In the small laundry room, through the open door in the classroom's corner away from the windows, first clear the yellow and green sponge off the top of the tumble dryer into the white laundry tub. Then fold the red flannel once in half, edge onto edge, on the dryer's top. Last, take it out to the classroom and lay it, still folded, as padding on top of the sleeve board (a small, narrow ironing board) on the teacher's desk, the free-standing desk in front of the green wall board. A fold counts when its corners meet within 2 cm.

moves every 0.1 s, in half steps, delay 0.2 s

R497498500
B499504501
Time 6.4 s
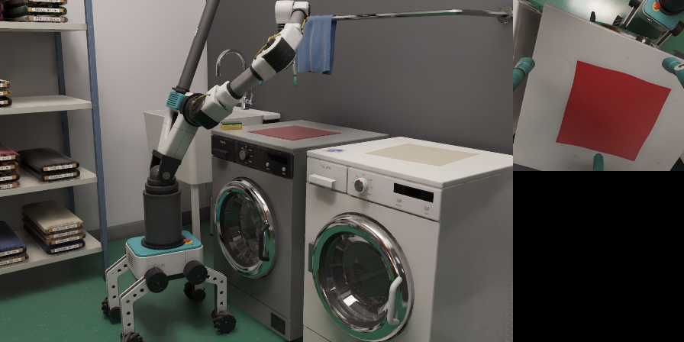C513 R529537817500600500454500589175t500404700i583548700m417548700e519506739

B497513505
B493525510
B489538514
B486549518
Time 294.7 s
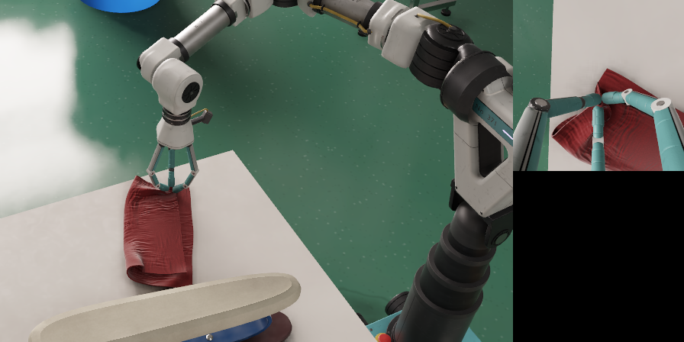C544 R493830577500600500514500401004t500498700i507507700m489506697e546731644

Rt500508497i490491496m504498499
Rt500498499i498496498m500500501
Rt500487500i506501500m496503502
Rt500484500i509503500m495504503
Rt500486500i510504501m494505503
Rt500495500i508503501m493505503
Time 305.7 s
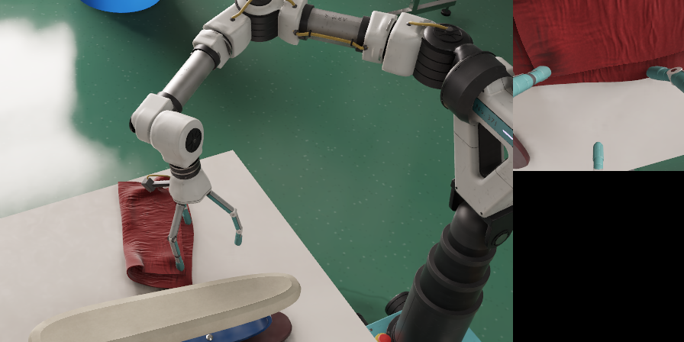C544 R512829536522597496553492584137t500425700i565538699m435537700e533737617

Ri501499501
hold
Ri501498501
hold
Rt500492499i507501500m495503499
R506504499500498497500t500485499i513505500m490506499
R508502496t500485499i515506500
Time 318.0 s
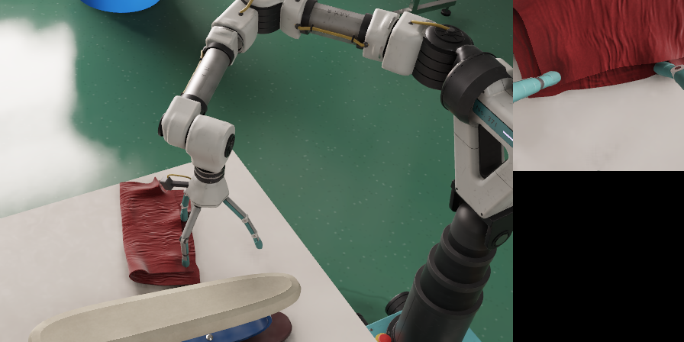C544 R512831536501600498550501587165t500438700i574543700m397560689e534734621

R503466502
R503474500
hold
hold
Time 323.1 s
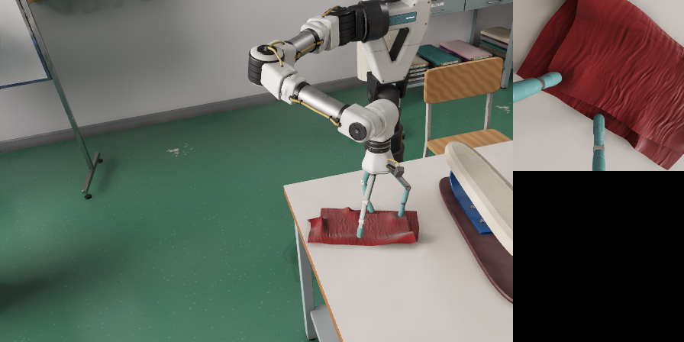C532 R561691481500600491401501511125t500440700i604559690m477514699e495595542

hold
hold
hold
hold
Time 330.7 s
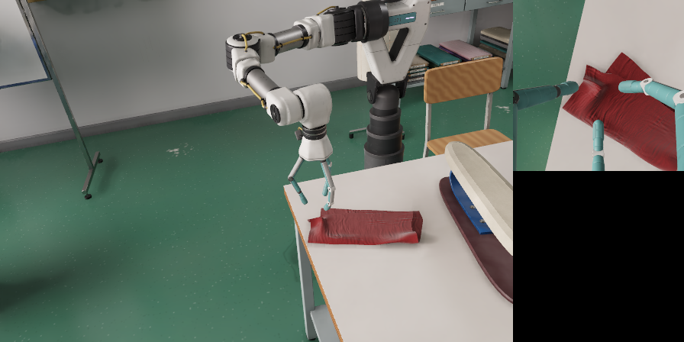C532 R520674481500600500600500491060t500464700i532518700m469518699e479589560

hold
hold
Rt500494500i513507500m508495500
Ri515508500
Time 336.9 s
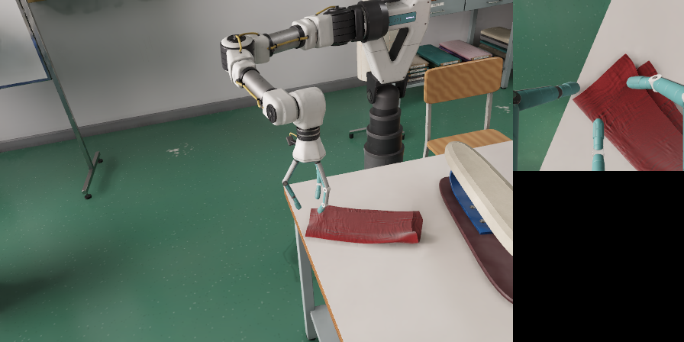C532 R515678483497600491600503504064t500466700i540523699m470517699e474591567

R507488512509520496500t500500499i499499500m500500501
Rt500499500i498499500m501500500
R503496505t500497501m497502501
Rm498501500
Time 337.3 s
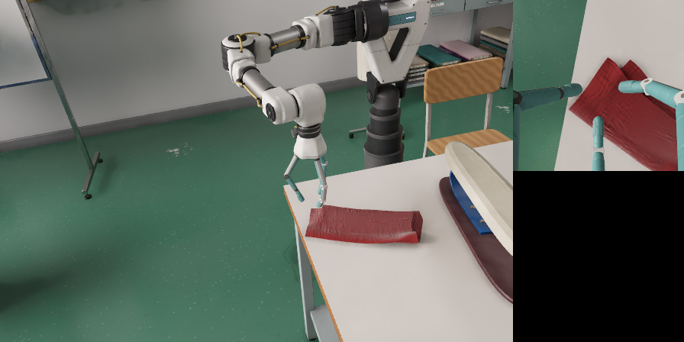C532 R517675487500600499599500487053t500469699i532518699m474515699e475590566

hold
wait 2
R496510507500502500500t500501500m501499500
R491526512500506500500t500508498i491495498m510494497
R485542517500508500500t500503500i498499500m502499500
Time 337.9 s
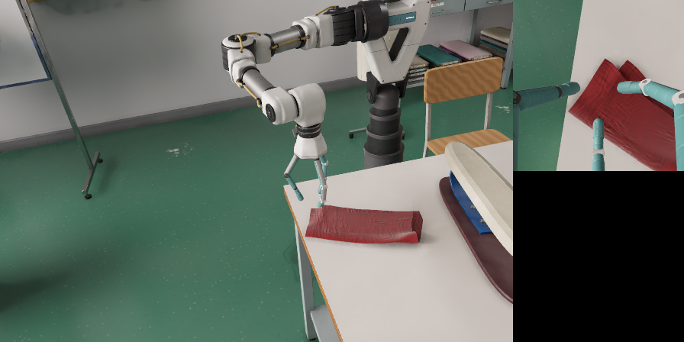C532 R517675487500600500599500485056t500466700i530517699m470517700e476590565

R485550519500508500500t500505499i495497499m505497499
R490548516t500498501i502501501m497502501
R493542513498504500500
R496536507i502501501
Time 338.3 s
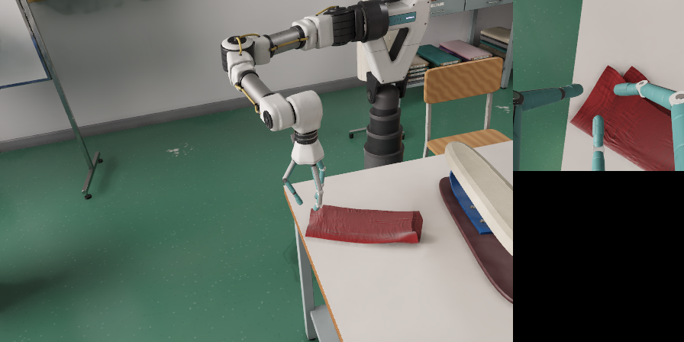C532 R515681489500600500598500481045t500471699i525515699m475514699e474592567

R499532506
R499530504
R501528502
R501520502
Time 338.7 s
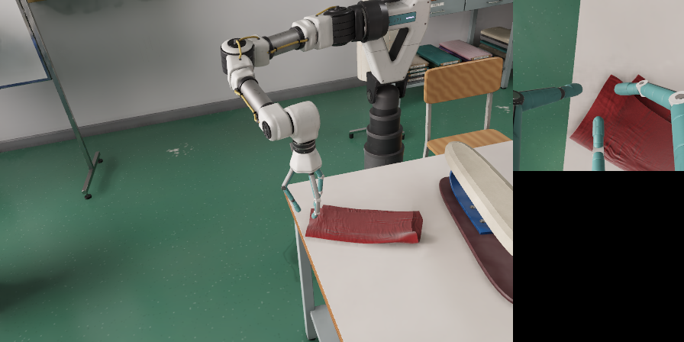C532 R514689490500600500598500479048t500469700i527515699m474515699e474594568

hold
Rm500500501
hold
hold
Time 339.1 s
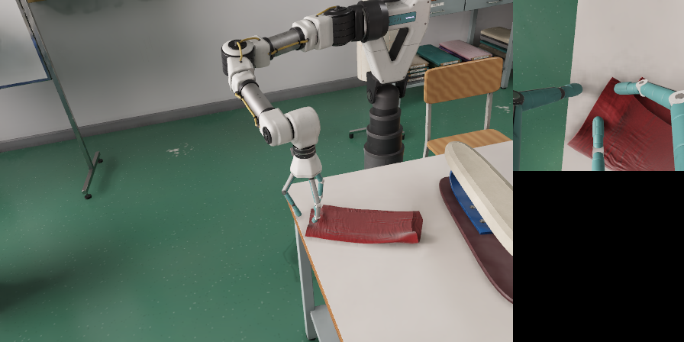C532 R514692490501600499598499479048t500469700i527515699m474515699e474595568

Rt500505500i496499501m503499501
R503504503
Rt500506500i495498500m504499501
R503504503t500505500i495498500m504499501
R503504503t500505500i495498500m505499500
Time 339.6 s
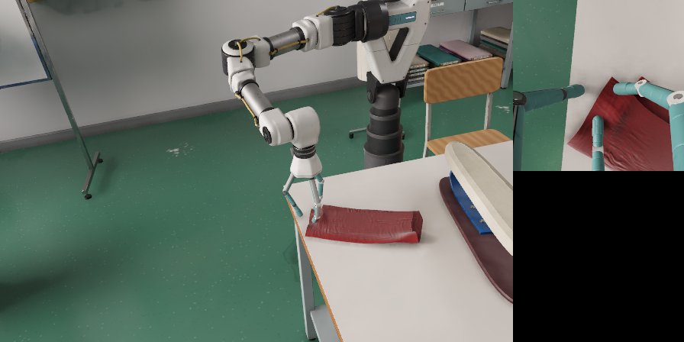C532 R514692490501600499598499479043t500474700i525514700m474514699e474595568

R505504503t500505500i495498500m505499500
Rt500505500i495498500m505499500e507496489
R505504503t500505500i495498500m505499500
R505504503t500505500i496498500
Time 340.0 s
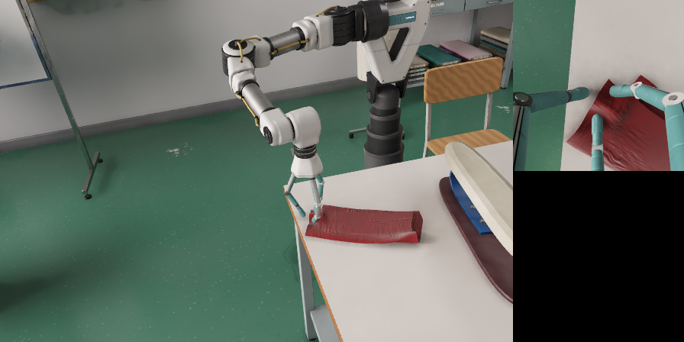C532 R515692490501600499598499479033t500480700i520511699m477512699e474595567

R505504503t500505500i496498500m505499500
R505504503t500505500i496498500
R505504503t500505500i496498501
R505504503t500506500i496498501m504500501
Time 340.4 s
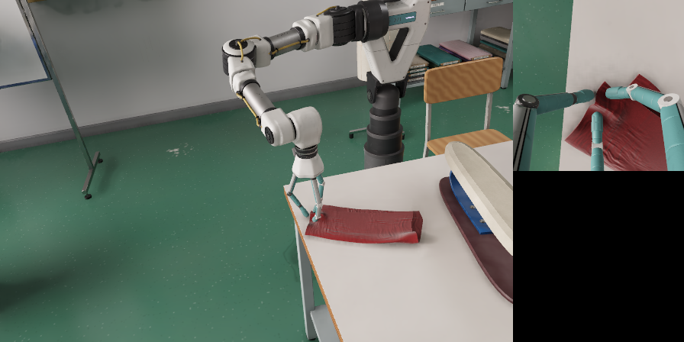C532 R515692490501600499598499479022t500487700i515508699m479510699e475595567

R505504503t500506500i495498500m504500501
Rt500506500i495498500m504500501
Rt500507499i495497499m505500500
Rt500507499i495497500m505500500
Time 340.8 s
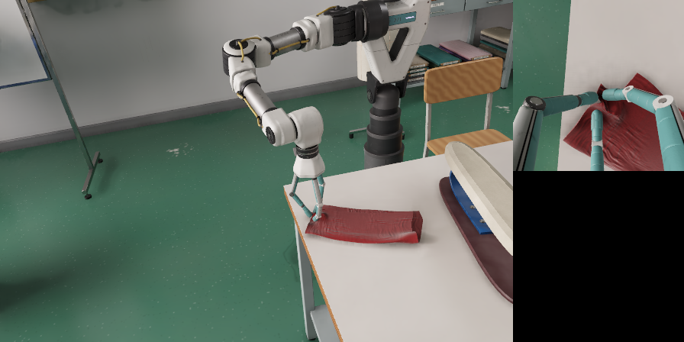C532 R516692490501600499598499479013t500494700i511506700m482508699e475595566

Ri495497500m505499500
Rt500502499i499499500
Ri499499499m505499500
Rt500507497i493496497m505499498
Rt500514495i485491494m512494496
Rt500519492i478487491m519490493
Rt500519492i477486490m519489493
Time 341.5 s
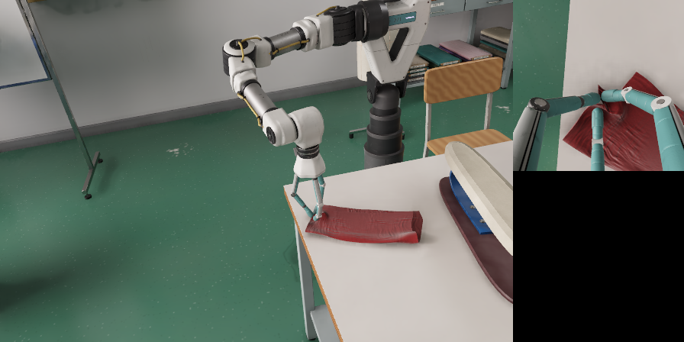C532 R516692489501600499598499479008t500496700i509506700m485508699e475595566

R503502505i480487491m516490494
R505490503t500516494i483488493m513492495
R508476502501502502500t500514494i484489493m512493495
R516464500501506502500t500513495i486490494m510493496
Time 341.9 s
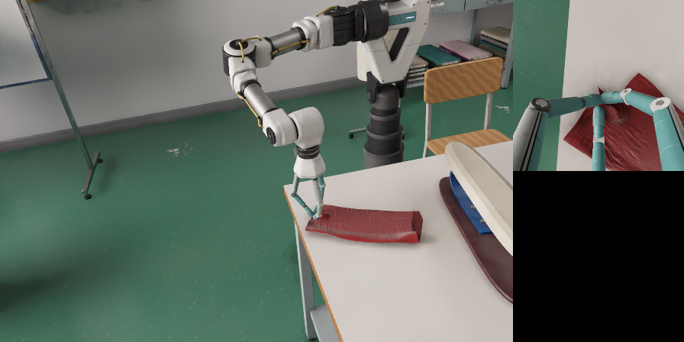C532 R516692490501600499598499479003t500498700i507506699m489507698e475595566

R525460498500508500500t500512495m509494497
R536468497500512500500i487490494
R542480496500516500500t500511496i488490495m508494497
R549490496500518500500i488491495e517492473
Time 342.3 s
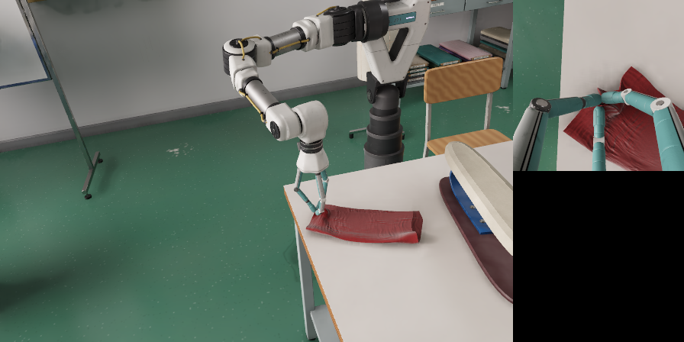C532 R519687489500600500597500476004t500499700i507506699m488508698e476594565

R548496498500520500500
R534508504500518500500
R517516513500514500500i488491495
R498520518500510500500m507494497
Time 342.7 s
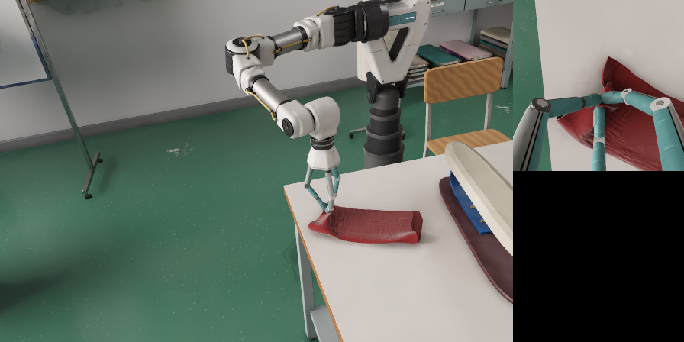C532 R526686488500600500594500466004t500498700i507506700m488508698e478592561

R483514518
R475508518500504500500
R475504516
R483502512500502500500
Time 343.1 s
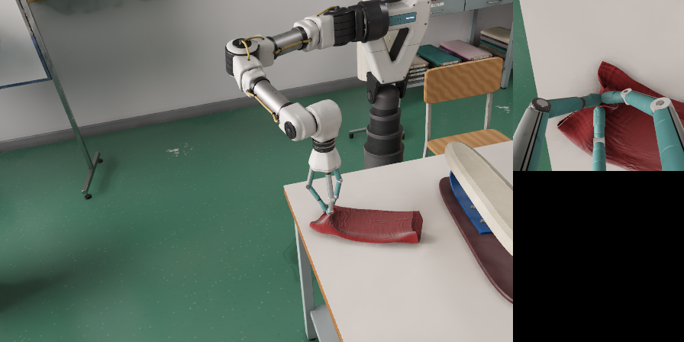C532 R526689491500600500592500461004t500498700i507506700m488508698e478593562

hold
R499498504
hold
Rt500510496i490493496
